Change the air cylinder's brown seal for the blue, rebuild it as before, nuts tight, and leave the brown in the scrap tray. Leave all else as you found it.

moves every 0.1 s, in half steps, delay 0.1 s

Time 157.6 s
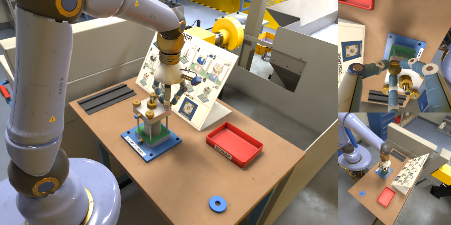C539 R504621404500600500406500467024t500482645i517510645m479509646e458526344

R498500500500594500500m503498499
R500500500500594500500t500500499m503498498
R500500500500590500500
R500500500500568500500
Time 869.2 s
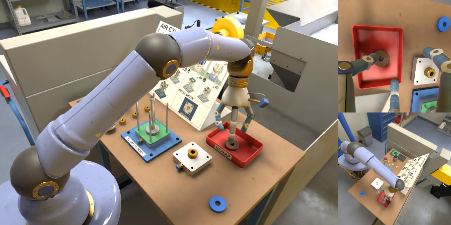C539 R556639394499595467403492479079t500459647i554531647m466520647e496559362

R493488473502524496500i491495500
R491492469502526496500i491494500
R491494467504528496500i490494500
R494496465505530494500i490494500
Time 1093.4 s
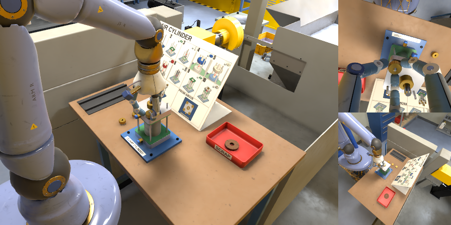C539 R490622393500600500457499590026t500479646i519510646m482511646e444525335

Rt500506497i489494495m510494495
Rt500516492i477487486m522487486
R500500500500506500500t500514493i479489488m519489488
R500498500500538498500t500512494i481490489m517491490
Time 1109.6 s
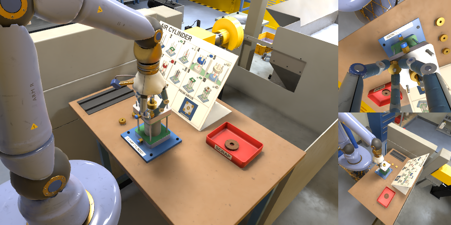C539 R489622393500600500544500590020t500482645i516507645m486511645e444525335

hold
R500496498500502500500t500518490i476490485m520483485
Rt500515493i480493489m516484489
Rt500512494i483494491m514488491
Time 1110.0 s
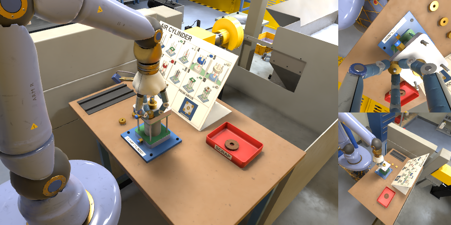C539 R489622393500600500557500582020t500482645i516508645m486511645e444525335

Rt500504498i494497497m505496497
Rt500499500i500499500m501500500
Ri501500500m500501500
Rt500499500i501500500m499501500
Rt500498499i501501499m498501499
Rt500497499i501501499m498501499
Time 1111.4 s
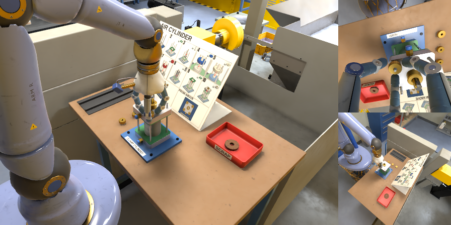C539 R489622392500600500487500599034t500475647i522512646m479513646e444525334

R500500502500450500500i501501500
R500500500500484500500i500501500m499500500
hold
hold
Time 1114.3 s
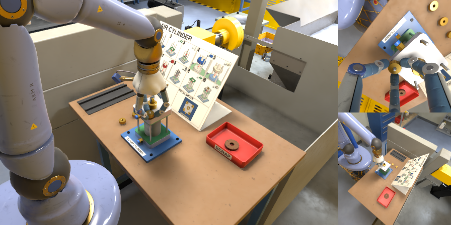C539 R489622393500600500557500583027t500479646i520510646m482510646e444525335

Rt500497500i502502500m497501500
Rm497502500
R500500500500494500500t500498500i501501500
R500500500500462500500m498501501
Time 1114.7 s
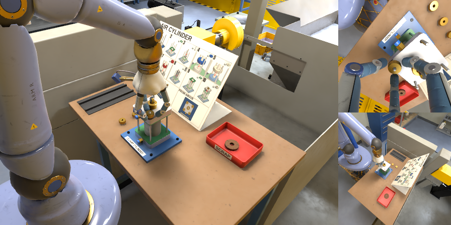C539 R489622393500600500555500584033t500475646i522512646m479512646e444525335

R500500500500428500500t500499501m499501501
R500500500500410500500
R500500500500406500500i501501500
R500500500500408500500
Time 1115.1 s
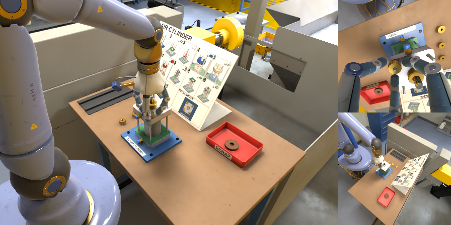C539 R489622393500600500496500600035t500474647i522512646m478513647e444525335

R498500500500416500500
R498500500500448500500
hold
hold
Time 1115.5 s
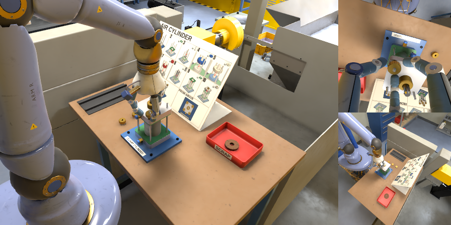C539 R489622393500600500456500590036t500474647i523513646m478513647e444525335

hold
Rt500506500i496498500m504497500
hold
Rt500505500i496498500m505497500
Ri496498500
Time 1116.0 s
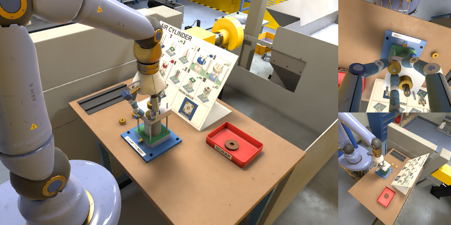C539 R489622393500600500457500590027t500479647i519511646m481511647e444525335

Rt500507497i493496497m508496496
Rt500514493i485491492m516491491
R500500500500520500500t500511495i489493494m513493493
R500498500500558500500i491494495m511493494
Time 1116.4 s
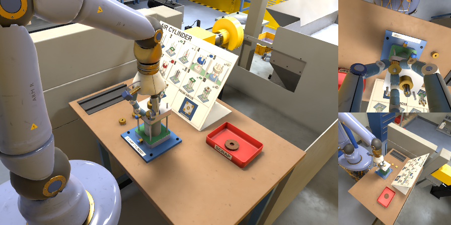C539 R489622393500600500463500593021t500481646i516509645m484510646e444525335

R500498500500584500500t500511495i489494494m511492493
R500500500500592500500i486495493m512489492
R500500500500592500500t500514493i484495491m513487491
R500498498500592500500t500516492i481493490m516485489
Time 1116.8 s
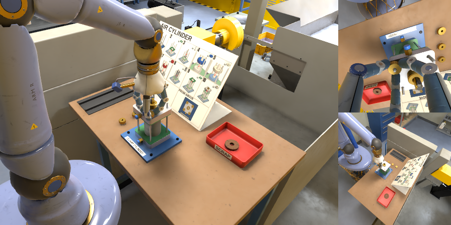C539 R489622393500600500528500596021t500482646i517508645m485511645e444525335

R500498498500570500500t500518491i479492488m518484487
R500498500500532500500t500518490i478491487m519483486
Rt500516492i481493490m516484489
Rt500513494i484495492m513486491
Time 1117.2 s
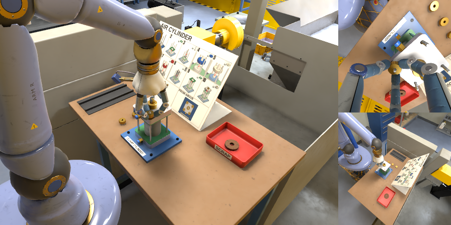C539 R489622393500600500557500582020t500482646i516508645m485511645e444525335

Rt500515492i481494490m515484489
Rt500517491i479493488m517483487
Rt500518490i478492487m519482486
R502496498
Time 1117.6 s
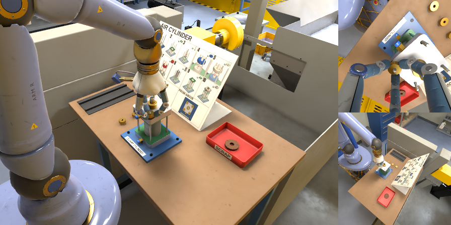C539 R489622393500600500556500583020t500482646i516508645m485511645e444525335

hold
Ri478492487
hold
Rt500518490m519481485
Rt500514493i483493491m515485490
Rt500505498i494498497m505495497
Rt500499500i501500500m500501500
Rt500499500i501501500m499501500
Rt500499500i501501500m498500500
Rt500498500i501501500m498500500
Rt500497500i501502500m497501500
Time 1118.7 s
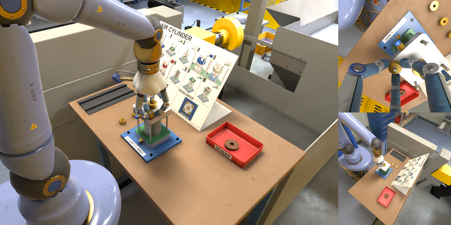C539 R489622393500600500557500582027t500479646i519510645m483512646e444525335

Rt500498499i501502499
hold
Rt500498500i501501500m498501500
R500500500500494500500t500497501i502501502m498500501
R500500500500462500500m497500501
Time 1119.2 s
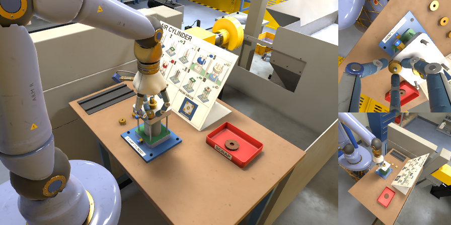C539 R489622393500600500556500583031t500476646i520512645m480513646e444525335

R500500500500428500500
R498498500500410500500i501500500
R498498500500406500500
R500500500500408500500
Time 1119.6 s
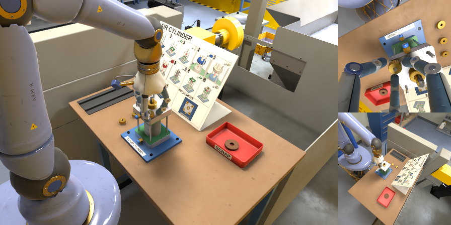C539 R489622393500600500505500600035t500475646i522512646m478513647e444525334

R500500500500416500500i500501500
R500500500500448500500
hold
hold
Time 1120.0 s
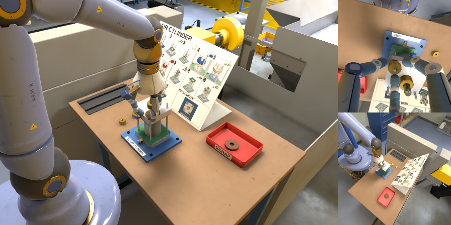C539 R489622392500600500457500590035t500475646i522513646m478513647e444525334

hold
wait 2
R500502500
hold
hold
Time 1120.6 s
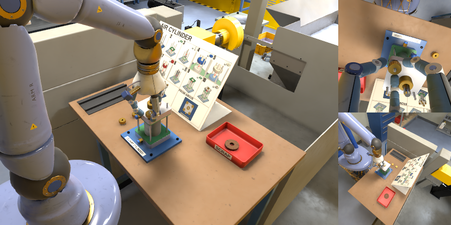C539 R489622392500600500457500590035t500475646i522513646m478513647e444525335

hold
Rt500505500i496498500m504497500
hold
Rt500505500i496497500m504497500
Rt500501500i499499500m502499500
Rt500509496i489493495m512494494
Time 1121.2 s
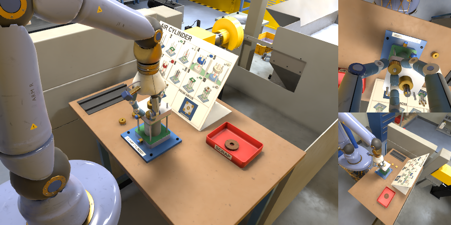C539 R489622392500600500457500590025t500480646i518511646m482510647e444525335

Rt500517492i479488488m522488487
R500498500500520500500t500514493i483490490m519490489
R500498500500558500500t500512494m518490490
R500498500500584500500i484492491m516490491
R500496500500594500500i482493490m516489490
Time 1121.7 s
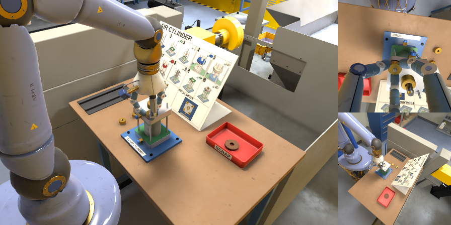C539 R489622393500600500484500599020t500482645i517508645m484510646e444525335

R500496500500594500500t500514493i480492489m518488489
R500496500500590500500t500516492i478491487m520487487
R500496500502568500500i477490487m521487487
R500496500502532500500t500514493i480492489m518489489
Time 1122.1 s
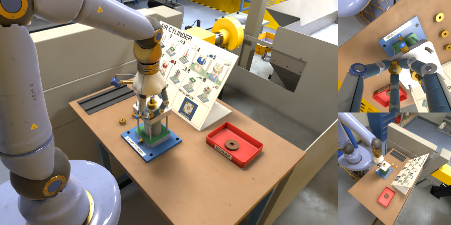C539 R489622393500600500550500587020t500482645i517508645m484509646e444525335

R500496500500508500500t500510495i484495492m514491492
Rt500511495i483494492m515490492
Rt500513494i481493490m517489490
Rt500515493i479492488m519488488
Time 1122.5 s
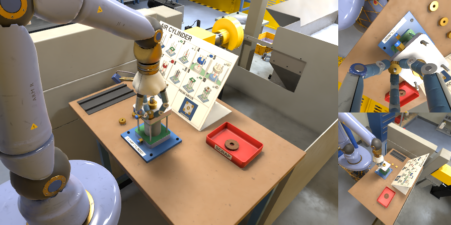C539 R489622393500600500556500583020t500483645i517509646m484509646e444525335

Ri478492488m520488488
R500494500t500514493i479492488m519488488
Ri480492489m518488489
Rt500513494i481493490m517489490
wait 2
Rt500506497i490497496m509495496
Rt500500499i499500500m501500500
Rt500499500i501500500m499500500
Rt500499500i501501500m499501500
Rt500499500i501501499m499501499
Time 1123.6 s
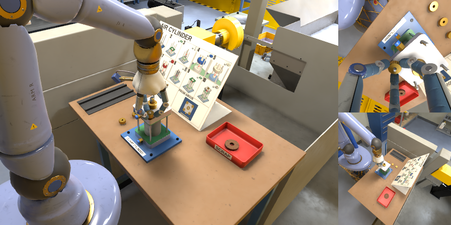C539 R489621393500600500556500583024t500480646i518509646m482510647e444525334

Rt500498499i502501499m498501499
Rt500497500i503502500m497502500
Rt500497500
Rt500497501m497502501
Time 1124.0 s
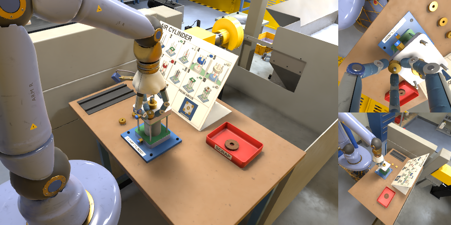C539 R489621393500600500556500583029t500478646i520511646m480511646e444525334

Ri501501500
R500500500500480500500t500498500i501501500
R500498500500444500500t500498500
R500498502500416500500
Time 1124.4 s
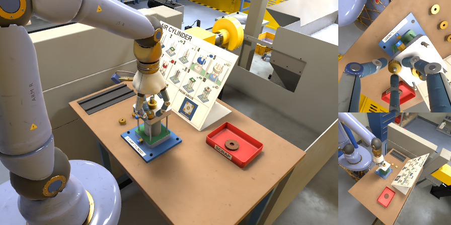C539 R489621393500600500539500592035t500475646i522512646m478513647e444525334

R500500502500406500500
R500500500500406500500i500501501
R500500500500410500500
R500500500500432500500
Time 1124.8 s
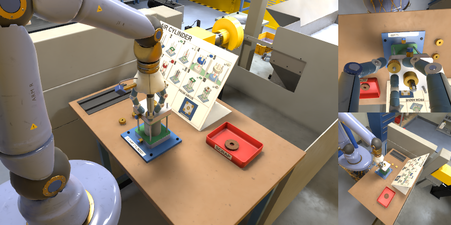C539 R489621393500600500470500595036t500474646i522513647m478513647e444525334

R500500500500468500500
hold
hold
hold
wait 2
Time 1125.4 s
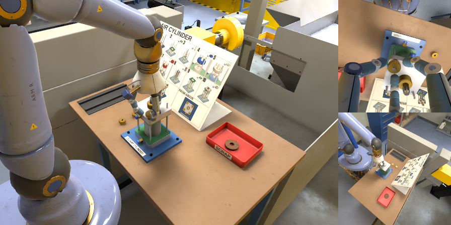C539 R489621393500600500457500590036t500474646i522513647m478513647e444525335

R500502500
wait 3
Rt500504501i495497500m505497500
hold
Rt500505500i495497500m505497500
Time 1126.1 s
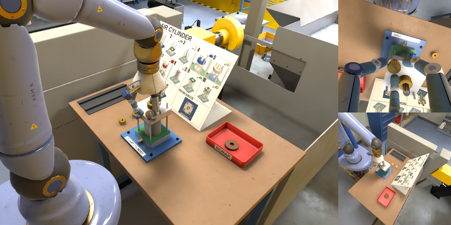C539 R489622393500600500457500590031t500476647i520512647m480512647e444525335

Rt500505499i494496498m505497498
Rt500513494i484490491m516491491
Rt500515493i482490490m518490490
R500498500500520500500t500512494i485491492m515491492
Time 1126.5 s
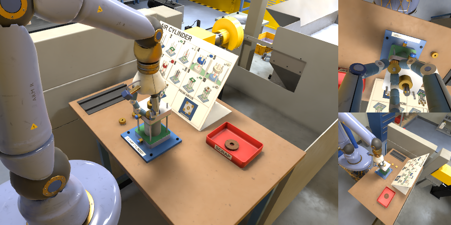C539 R489622393500600500457500590021t500480646i515509646m485509646e444525335

R500498500500558500500t500513494
R500498500500584500500i484491491
R498498498500592500500i483493491m514488491
R498500498500594500500i483495491
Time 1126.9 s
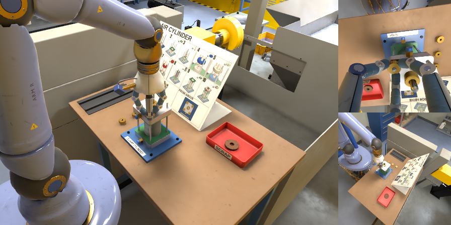C539 R489622393500600500511500599020t500481646i516506646m486512646e444525335

R500500498500592500500t500510496i485497494m510487494
R500498498500568500500i484497493m511486493
R500498498500532500500t500511495i483497492m511485492
Rt500510495i483498492m510485492
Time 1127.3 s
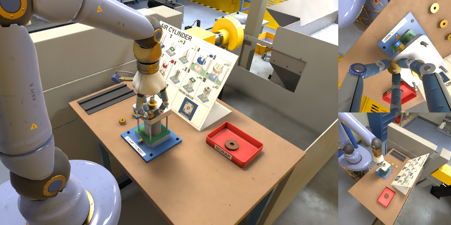C539 R489622393500600500556500583020t500481646i516507646m486512646e444525335

Rt500509496i485499493m508485493
Ri485500494m507485494
hold
hold
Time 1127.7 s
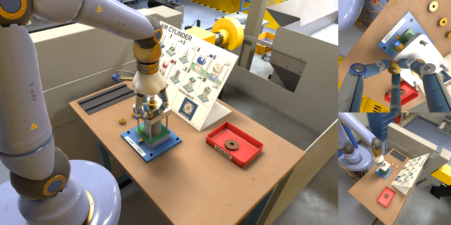C539 R489622393500600500556500583021t500481646i516508646m485512646e444525335

hold
Rt500508496i485500494m508484493
R500500500500492500500m507484493
R500500500500458500500i486500494
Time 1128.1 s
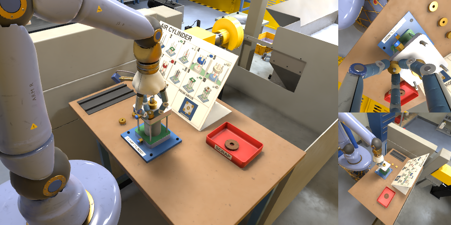C539 R489622393500600500554500584021t500481646i515509646m485511646e444525335

R500500500500424500500t500509496i486499494m508485493
R502500498500410500500t500512495i486496493m513485491
R502500498500406500500t500514494i487492493m518487489
R502500500500406500500i488489492m519489489
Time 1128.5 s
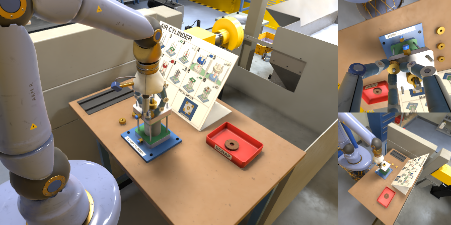C539 R489622393500600500494500600021t500481646i509514645m482503645e444525335

R502500500500418500500i490486493m518494491
R502500500500452500500t500510496i496487496m515498494
Rt500507497i500487498m512501496
Rt500508497i499486497m512500496
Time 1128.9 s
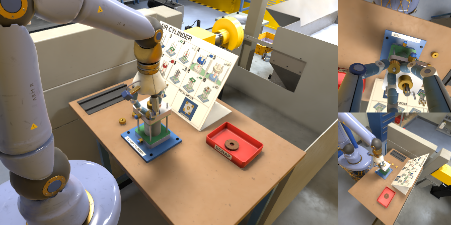C539 R489622393500600500456500590020t500480646i511514646m483504645e444525335

R500500500t500509496i496486495m512499495
Rt500507498i494493497m508499497
Rt500502499i498498499m502499499
Rt500499500i499501500m499499500
Rt500499500i501501500m498500500
Rt500498500m498501500
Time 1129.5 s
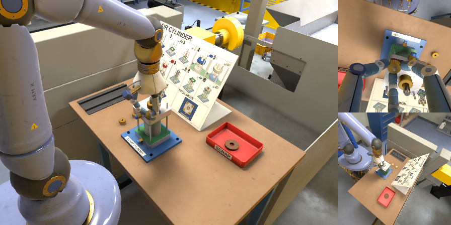C539 R489622393500600500457500590024t500479647i514514646m482506646e444525335

Rt500498500i502501500m498501500
Rt500495500i506502500m496504500
Rt500497500i507500500m496505500
Rm497505501
Ri504498501
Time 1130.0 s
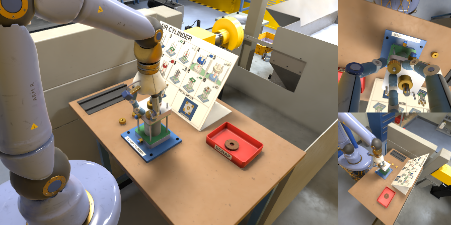C539 R489622393500600500457500590033t500474647i519515646m478510646e444525335

R500500500500508500500m500502501
R500500500500542500500
R500500500500576500500m500501500
R500498498500590500500
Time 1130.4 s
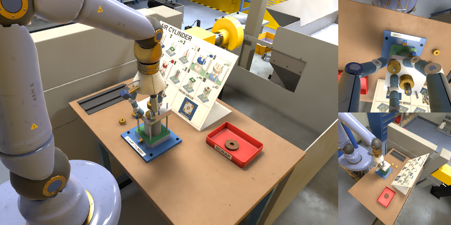C539 R489622393500600500477500597035t500474647i522513647m478512647e444525335

R500498498500594500500
R500498500500592500500
R500500500500580500500
R500500500500548500500
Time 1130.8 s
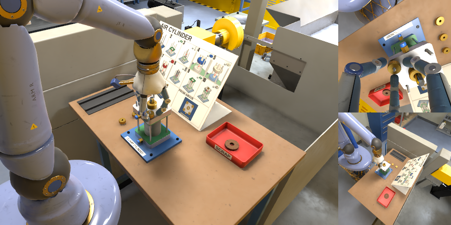C539 R489622393500600500545500589036t500474647i522513647m477513647e444525335

hold
hold
Ri499499500m501500500
Rt500505500i495497500m505498500
hold
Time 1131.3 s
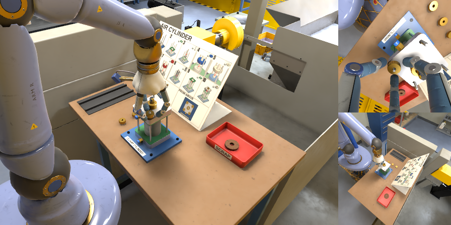C539 R489622393500600500556500583035t500475647i522513647m478513647e444525335

Rt500505500i495497500m505497500
Rt500505498i492495497m507496497
Rt500514493i482489489m518490490
Rm517490490
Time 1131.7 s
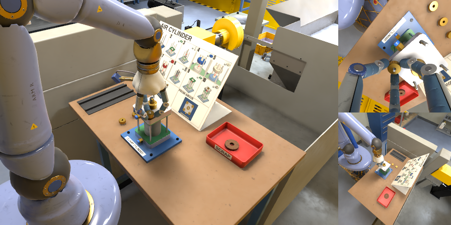C539 R489622393500600500556500583023t500480646i516509647m483510646e444525335

R500498498500476500500i485491491m515491491
R500498498500440500500t500510496i488493493m513492493
R500498498500416500500t500512495i486491492m515491492
R500498500500406500500m516490491
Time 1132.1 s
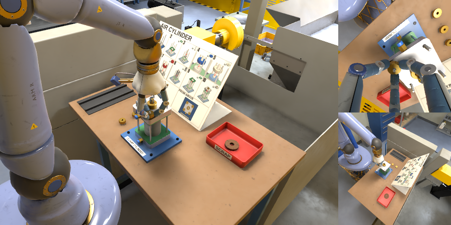C539 R489622393500600500529500596021t500481646i515509646m484509646e444525335

R500498500500406500500t500514493i483489489m518489489
R502498500500408500500t500516492i482488488m520488488
R502498500500434500500t500517491i480487487m521488486
R502498500500472500500m521488487
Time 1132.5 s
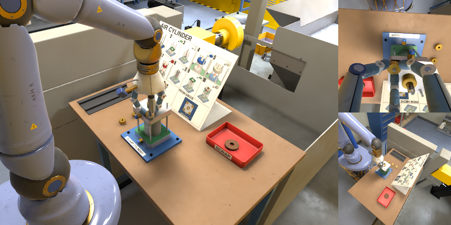C539 R489622393500600500462500593020t500481646i515509645m484509646e444525335

hold
Rm521487487
Rm520487487
Rt500508497i490494495m510493495
Rt500499500i500500501m500500501
Ri501500500m499501500
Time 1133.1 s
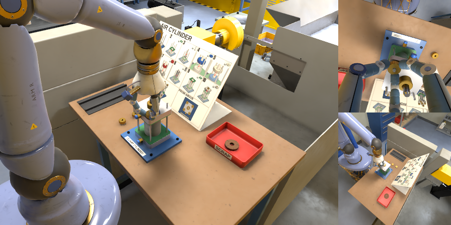C539 R489622393500600500456500590022t500480646i516509646m484510646e444525335

Rt500499499i501501499m499501499
Rt500499500i501501499m498501499
Rt500497500i502501500m497501500
Rt500497500i502501500
